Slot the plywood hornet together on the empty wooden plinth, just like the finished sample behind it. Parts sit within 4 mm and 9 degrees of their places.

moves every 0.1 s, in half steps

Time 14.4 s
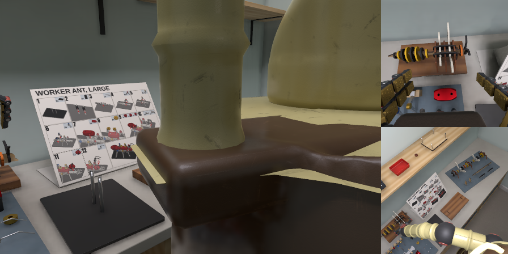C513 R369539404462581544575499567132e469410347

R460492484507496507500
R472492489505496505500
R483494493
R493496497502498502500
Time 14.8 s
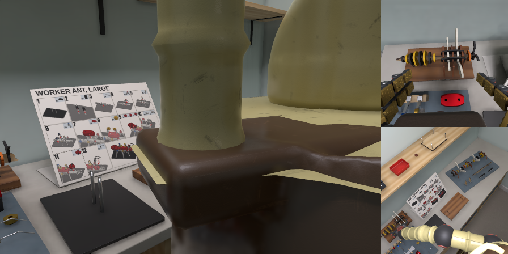C513 R363538402459579546573499568132e467414345

hold
hold
hold
hold
hold
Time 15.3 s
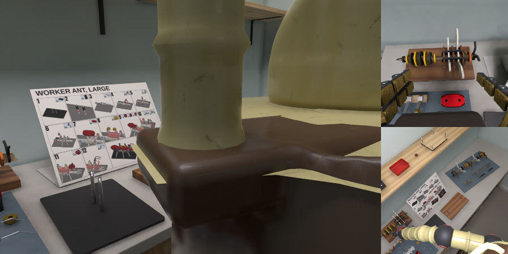C513 R362538402458578546573499568132e468414345

R494494497500506500500
R487494495500512500500
R477494492498518500500
R472496489498522500500
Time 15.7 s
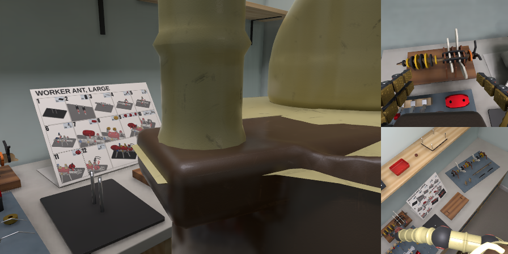C513 R359538402463579549579499561132e464416344

R466494487498526500500
R466492487496528499500
R463490489496530499500
R461490489498530500500
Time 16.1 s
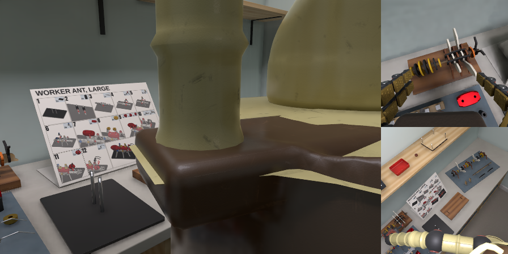C513 R351537400473580553589500546132e456421342

R462492487498530498500
R460492486496530499500
R460494486496530499500
R459494488498528500500
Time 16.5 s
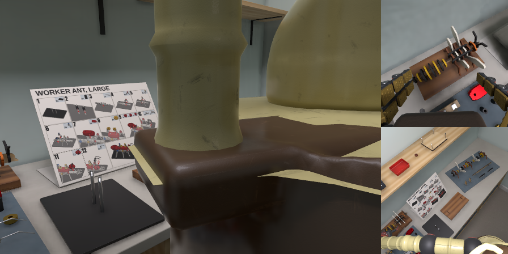C513 R341536397488582556598499522132e446432340

R465492489498526500500
R471490491498522500500
R481490492500518500500
R487492492500514502500
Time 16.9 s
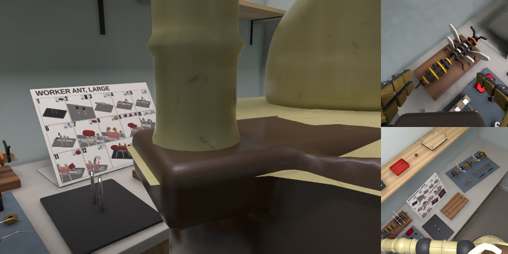C513 R335536395498583556600498507132e438444339

R493492493500510502500
R497492493500506500500
R503496496500504500500
hold
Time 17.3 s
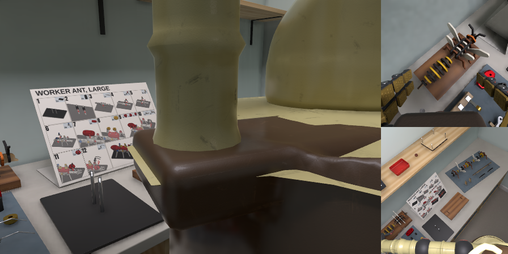C513 R333536395500583555600499502132e435450338

hold
hold
R515492486496494499494
R528492473492488499484
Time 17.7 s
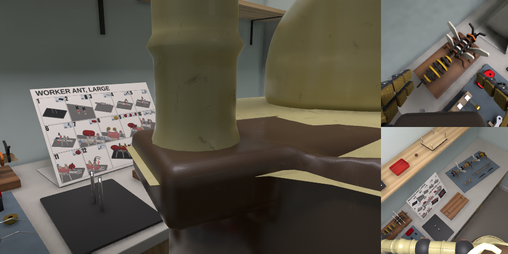C513 R334536393499584554600498505132e436448338

R542490459488484498500
R552494449484482497471
R560496440482478497500
R567496435480476496469
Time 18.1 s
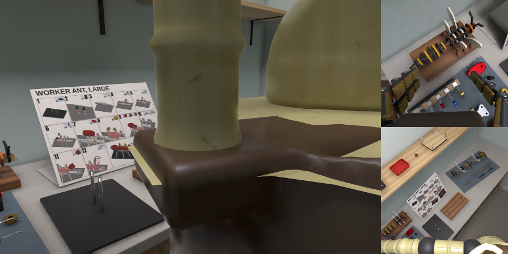C513 R345535382493589544598498520107e444430336

R568496431479474494500
R568498431477474494474
R568506431477474492500
R568510431479476490479
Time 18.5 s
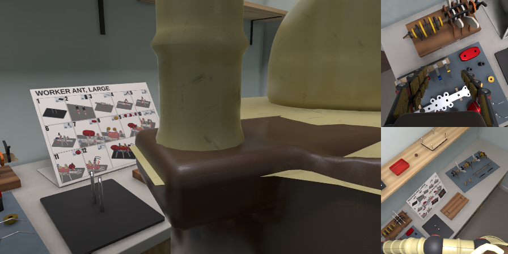C513 R359536368490595529592498538075e454415334

R568514431479476490500
R569518434478474490476
R571520434478474488500
R567522433480476488481
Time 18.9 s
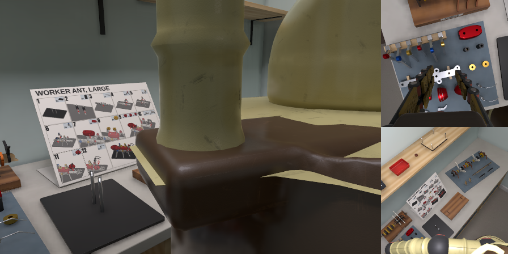C513 R373540354493599514584498555046e460408332

R561522434484478489500
R556520441486480489490
R544514451487484492500
R534510462489488492495
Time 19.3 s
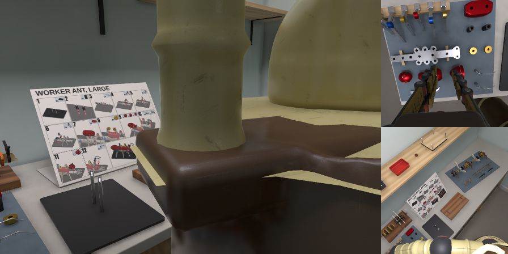C513 R383545343497600505576499565032e463405330

R526506472491492494500
R518504481494494497500
R510500490496496497500
hold
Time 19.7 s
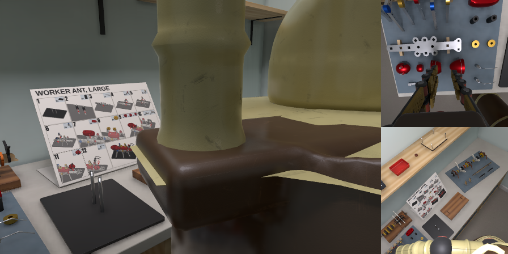C513 R385546340500600501573499568030e463405330

hold
hold
hold
B501497500
B504491500
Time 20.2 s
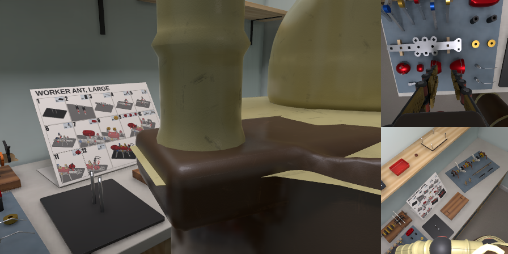C513 R385546340500600501573499568030e463405330

B507485500
B510478500
B513472500
B516465500
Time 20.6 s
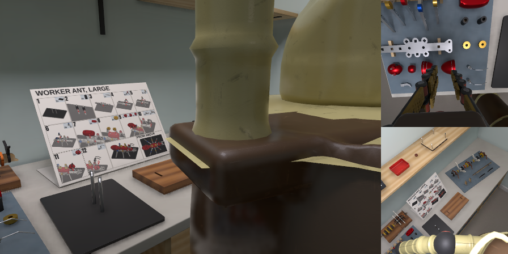C513 R392546347500600501573499568030e470405337

B518460499
B520454499
B523450499
B525445500
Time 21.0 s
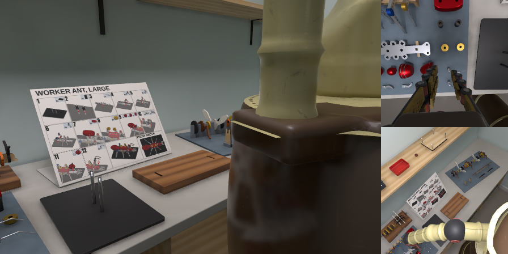C513 R406546362500600501573499568030e484405352

B527441500
B528437499
B529435499
B530433499
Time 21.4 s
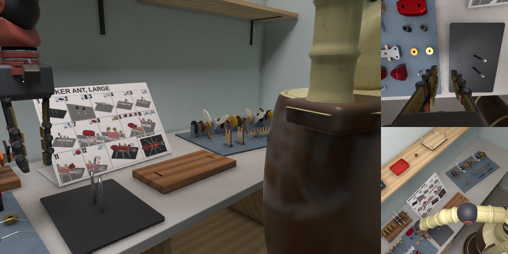C513 R425546382500600501573499568030e503405372

B531431500
B531430500
B531431499
B531431499
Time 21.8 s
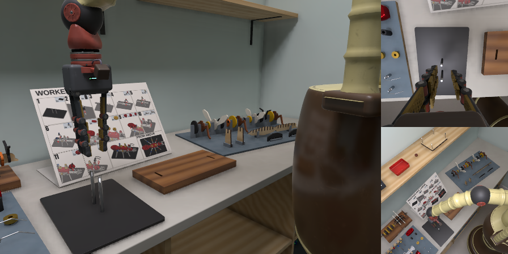C513 R447546405500600501573499568030e524405395

B531432499
B530433499
B529436499
B527439500
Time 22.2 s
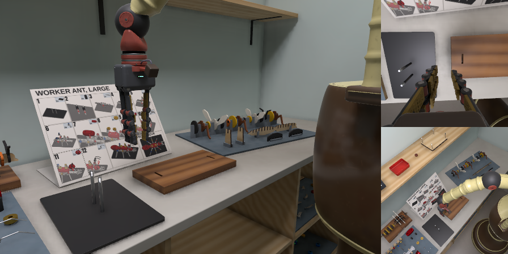C513 R467546428500600501574499568030e545405417

B526443500
B524447500
B522451499
B520456499
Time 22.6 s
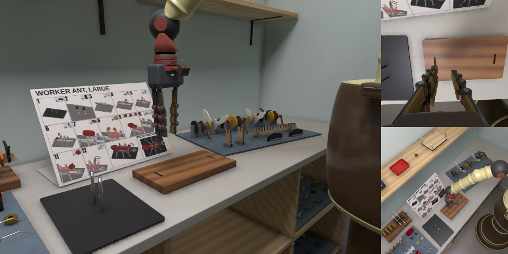C513 R484546446500600501574499568030e562406435

B517462500
B514468500
B512473500
B509480500
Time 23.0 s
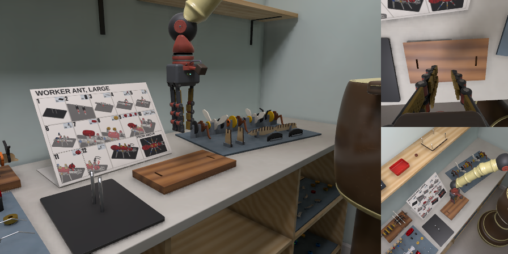C513 R495546457500600501574499568030e572406446

B506487500
B503493500
hold
hold
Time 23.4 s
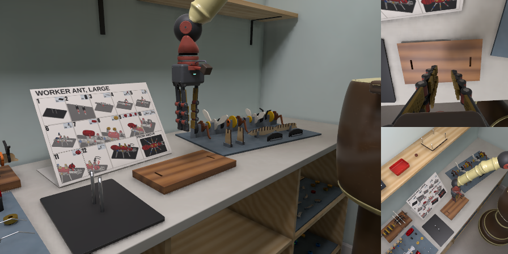C513 R498546460500600501574499568030e575406449

hold
hold
R514496515
R523498529500502500500
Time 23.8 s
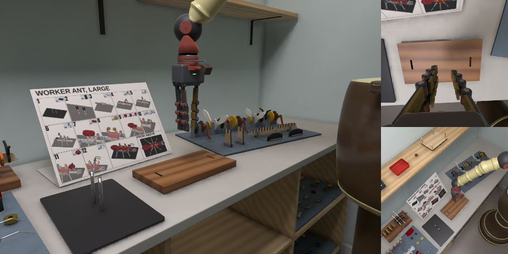C513 R498546460500600501574499568030e576405449

R534500545500504500500
R541500554500506500500
R547502566500506500500
R553506575500506500500
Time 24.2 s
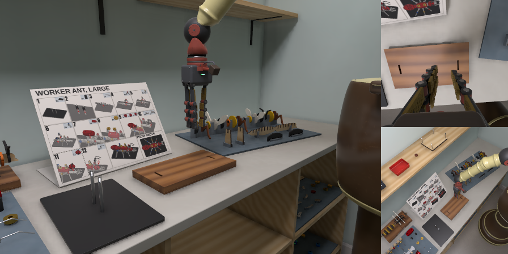C513 R506547472500600501576500565030e579403455

R555508577502506500500
R557510576502506500500
R554510571502506500500
R552508571500506500500
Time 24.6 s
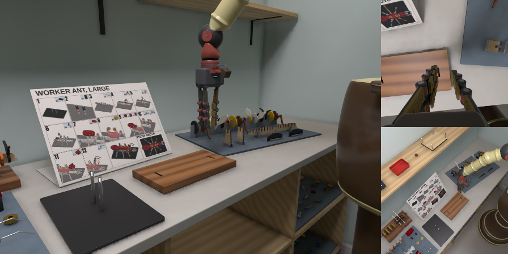C513 R517550488500600501579500562030e584402463

R550506572500506500500
R549504574502506500500
R552504573502506498500
R554502571502506498500
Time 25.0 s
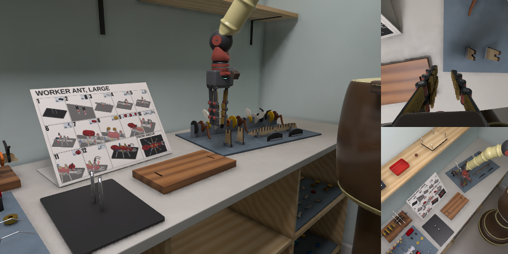C513 R527551503500600500581500558030e588402472

R549502566502506500500
R542502559502506500500
R532502547
R526502535500502498500
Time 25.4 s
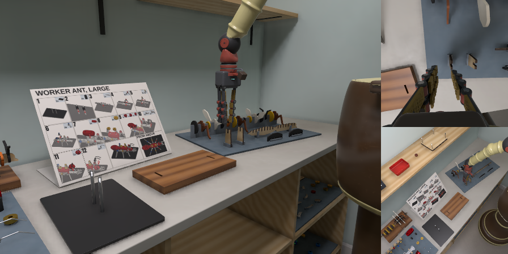C513 R535553516499600501583500555030e592403479

R518500526500502500500
R513500517502502500500
R508498510
hold
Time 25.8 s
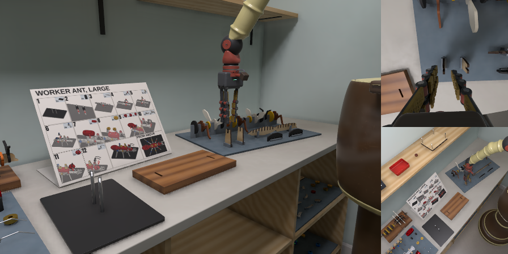C513 R538553520500600501584500554030e593403481

hold
hold
R502506498500500500497
R504518499500500500493
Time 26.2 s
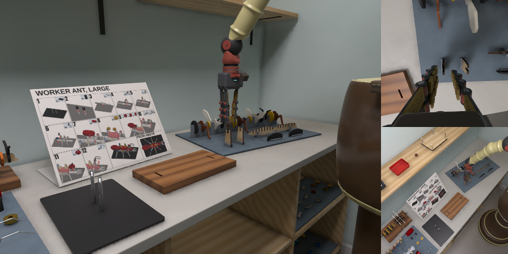C513 R538555520500600501584499554030e593403481

R502530500
R500536502500502500489
R500538498
R501536496
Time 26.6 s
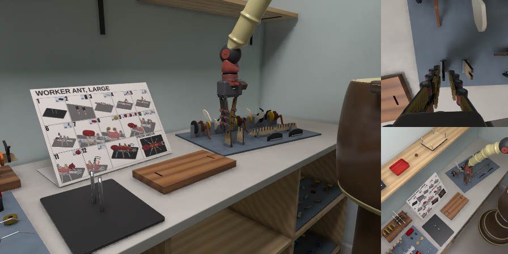C513 R537563520500600501585499553019e590409483

R501530496
R502524498500500502497
R502516500500500502507
R500508500
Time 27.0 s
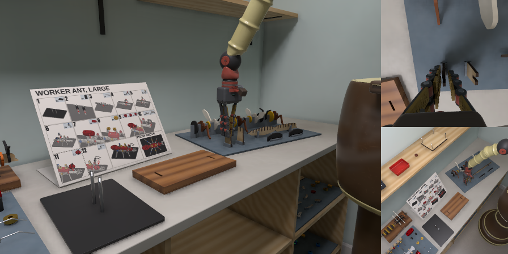C513 R537568520500600501585500553016e588413485

hold
hold
hold
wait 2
R502498500500500500484
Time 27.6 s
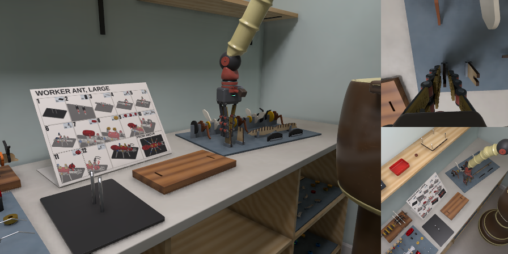C513 R537568520500600501585500553016e588414485

hold
hold
hold
hold
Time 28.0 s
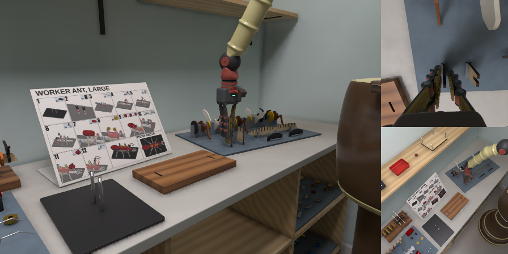C513 R537569520500600501585500553012e587414485

hold
hold
hold
hold
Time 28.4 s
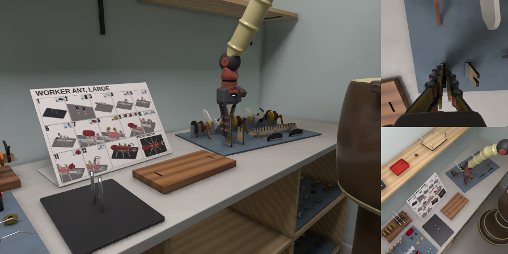C513 R537569520500600501585500553005e587414485

hold
hold
hold
R502480498
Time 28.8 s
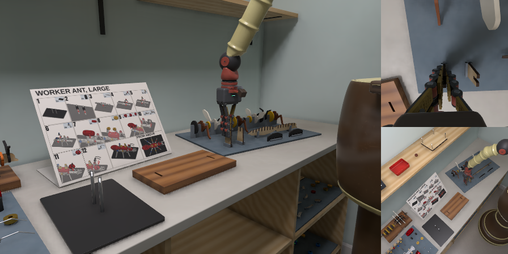C513 R537568520500600501585500553005e587414485

R502462498
R501440496
R496434487
R478446465500498498500
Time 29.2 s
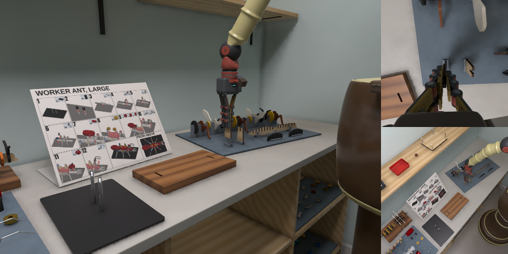C513 R536557519499600501585500553005e591407482

R457468445500496498500
R445486433500494500500
R444492430
R448494427498496502500
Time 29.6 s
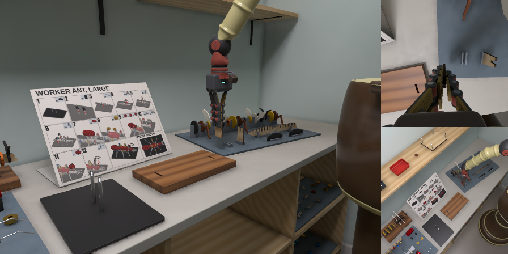C513 R524555505500600502583499556005e586405474

R449492425498496502500
R449494425500494502500
R449494425500494500500
R451496426
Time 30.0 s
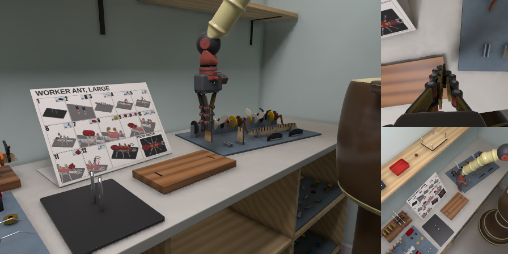C513 R513554489501600502580499559005e580406466

R448494429498496502500
R450496428498494502500
R449496425500494502500
R449494423500496502500
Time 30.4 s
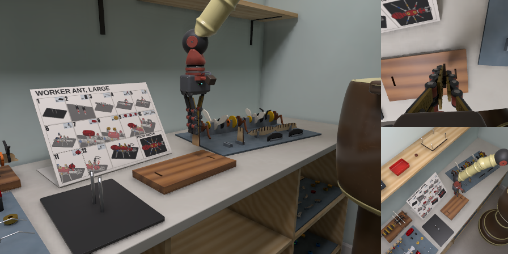C513 R502554474501600501578499562005e574409458

R449496423500496502500
R449492425500496502500
R453494426498494500500
R451492426
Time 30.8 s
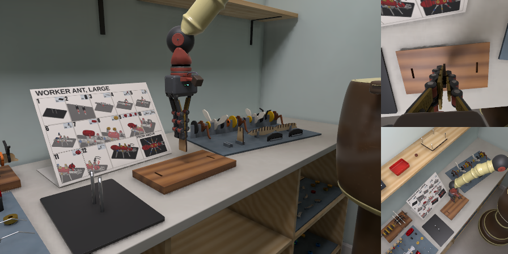C513 R491554459501600501576499565005e569412450

R449492425500496502500
R448494427500496502500
R452496430500494502500
R456502439
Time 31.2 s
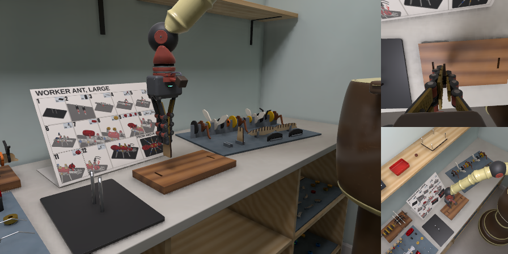C513 R480553444500600501574499567005e563417442

R465510449500496502500
R477522469
R490530486
R500528498
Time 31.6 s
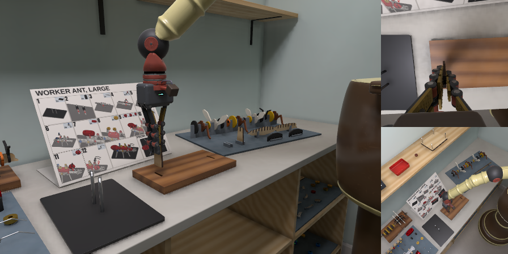C513 R475559438500600501573499568005e559424438

R502518500
R502506500
Re494526501
hold
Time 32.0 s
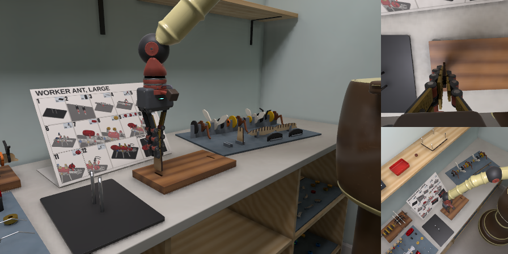C513 R475561439500600501573499568005e559426438

hold
hold
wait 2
R502494500
hold
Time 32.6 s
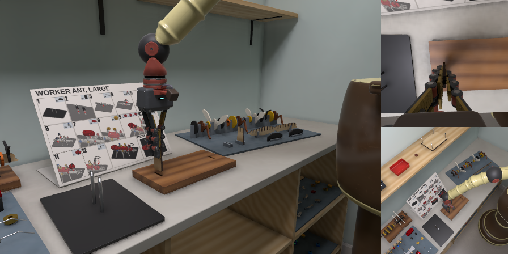C513 R475561439500600501573499568005e559426438

hold
hold
R502498498
hold
R503500496
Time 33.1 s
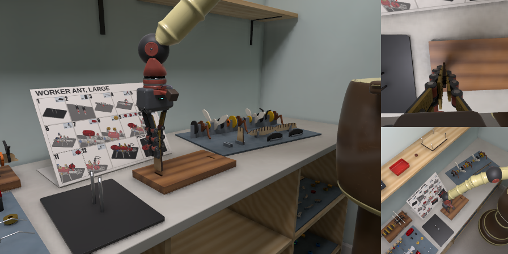C513 R475561439500600501573499568005e559426438

R503502496
R505504497
R504502499
R502502498
